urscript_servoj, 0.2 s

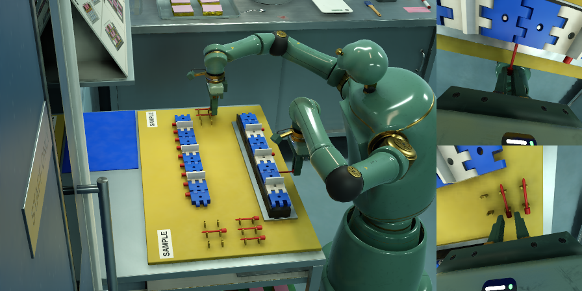R joints 130 30 -104 71 -108 112 -3, 651 -207 48, 0 1 -100, 11 -99 -1, 22. L joints 129 50 -84 131 -108 120 49, 412 180 62, 0 0 -100, 10 -99 0, 10. Torso joints 134. Base. Camera 754 1571 1083, -6 -83 -56, -100 5 4
servoj([2.2650, 0.5171, -1.8199, 1.2434, -1.8890, 1.9486, -0.0474]) # right
rq_move(203) # right
servoj([2.2444, 0.8639, -1.4624, 2.2922, -1.8872, 2.0863, 0.8565]) # left
rq_move(231) # left
set_torso([0.134])
set_base([0.000, 0.000, 0.0000])

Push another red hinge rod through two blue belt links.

servoj([2.2535, 0.5217, -1.8175, 1.2524, -1.8915, 1.9364, -0.0359]) # right
servoj([2.2441, 0.8636, -1.4720, 2.2749, -1.8968, 2.0851, 0.8380]) # left
rq_move(254) # left
